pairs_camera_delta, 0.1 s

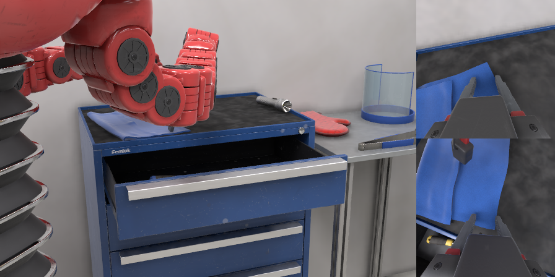R -85 -39 1543, -23 78 58, 81 -18 56, 45. L -212 -101 1750, -13 52 84, 98 -7 20, 44. Camera 1399, -1 -95 -30

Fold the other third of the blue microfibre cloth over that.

R: position x=-1 y=+3 z=+0 | L: position x=+0 y=+4 z=+0 rotation rx=+0.0 ry=+0.0 rz=+0.0
